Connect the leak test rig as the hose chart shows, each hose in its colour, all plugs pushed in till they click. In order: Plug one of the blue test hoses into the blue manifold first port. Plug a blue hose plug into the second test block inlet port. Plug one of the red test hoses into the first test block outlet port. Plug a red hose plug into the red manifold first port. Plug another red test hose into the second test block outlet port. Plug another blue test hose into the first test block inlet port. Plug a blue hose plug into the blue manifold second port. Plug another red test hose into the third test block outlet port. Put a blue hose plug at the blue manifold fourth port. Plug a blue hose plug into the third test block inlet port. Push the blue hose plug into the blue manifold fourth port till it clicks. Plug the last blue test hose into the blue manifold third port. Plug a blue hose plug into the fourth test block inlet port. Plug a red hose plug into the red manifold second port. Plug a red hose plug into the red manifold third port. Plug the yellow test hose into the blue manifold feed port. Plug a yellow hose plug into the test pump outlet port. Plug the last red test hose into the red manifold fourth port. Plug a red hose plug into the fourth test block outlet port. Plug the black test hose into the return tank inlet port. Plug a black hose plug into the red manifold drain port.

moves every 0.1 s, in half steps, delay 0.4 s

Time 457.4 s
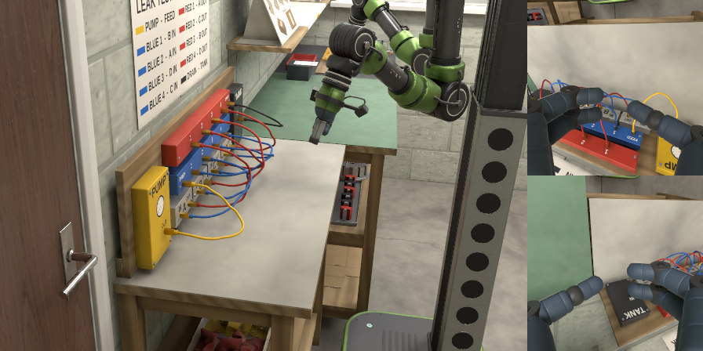C523 R568618764470590468497465406024t500479630i512520630m488520631e629602704 L530618578485590541465534413024t500521629i512480631m488480631e609602610

done
